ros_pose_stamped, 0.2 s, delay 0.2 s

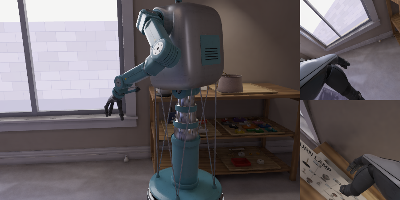R 511 -555 1035, -38 33 -86, 66 -56 -50, 45, tips 15 17 125, 24 76 125, 7 77 125. L 180 374 747, 0 0 -100, -100 0 0, 96, tips 15 12 123, 21 -106 124, 4 -106 125. Base. Camera -798 1063 1097, 70 -68 -22, -70 -72 -2
right_pose: {position: {x: 0.5109, y: -0.5551, z: 1.0350}, orientation: {x: -0.877, y: -0.403, z: 0.107, w: 0.238}}
right_gripper: {position: 0.0452}
right_thumb: {thumb_x: 0.0155, thumb_y: 0.0168, thumb_z: 0.1246}
right_index: {index_x: 0.0239, index_y: 0.0765, index_z: 0.1253}
right_middle: {middle_x: 0.0067, middle_y: 0.0774, middle_z: 0.1252}
left_pose: {position: {x: 0.1797, y: 0.3739, z: 0.7475}, orientation: {x: 0.707, y: -0.707, z: 0.000, w: 0.000}}
left_gripper: {position: 0.0960}
left_thumb: {thumb_x: 0.0151, thumb_y: 0.0120, thumb_z: 0.1231}
left_index: {index_x: 0.0212, index_y: -0.1057, index_z: 0.1242}
left_middle: {middle_x: 0.0041, middle_y: -0.1062, middle_z: 0.1253}
base: {forward: 0.0000, left: 0.0000, turn_left: 0.000}

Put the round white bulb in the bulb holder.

right_pose: {position: {x: 0.4984, y: -0.5436, z: 0.9917}, orientation: {x: -0.878, y: -0.403, z: 0.106, w: 0.236}}
right_gripper: {position: 0.0368}
right_thumb: {thumb_x: 0.0151, thumb_y: 0.0202, thumb_z: 0.1243}
right_index: {index_x: 0.0238, index_y: 0.0736, index_z: 0.1252}
right_middle: {middle_x: 0.0066, middle_y: 0.0740, middle_z: 0.1250}
left_pose: {position: {x: 0.1795, y: 0.3738, z: 0.7476}, orientation: {x: 0.707, y: -0.707, z: 0.000, w: 0.000}}
base: {forward: -0.0001, left: -0.0001, turn_left: 0.000}
